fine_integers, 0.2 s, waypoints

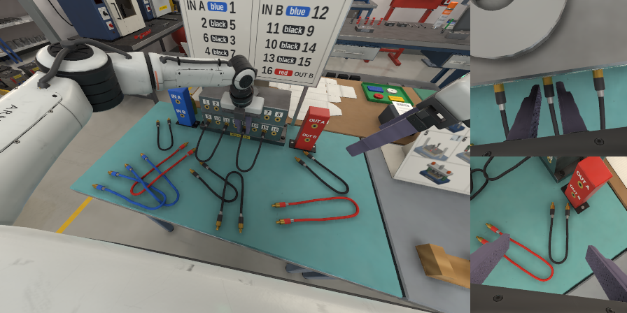R 450 -252 1099, 26 23 -94, 67 -75 0, 122. L 617 63 928, 28 -3 -96, -11 -99 0, 25. Base. Head 10 52. Camera 144 13 1355, 61 11 -79, 17 -98 0
44984,-25160,109861,-27828,-10631,-4931,12206,61674,6254,92774,30891,-1701,4368,2488,0,0,0,1757,9059

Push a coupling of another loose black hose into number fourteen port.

46454,-24902,107558,-27760,-10757,-5051,8206,61032,6442,94274,30912,-1574,4353,2488,-7,2,1,1751,9046
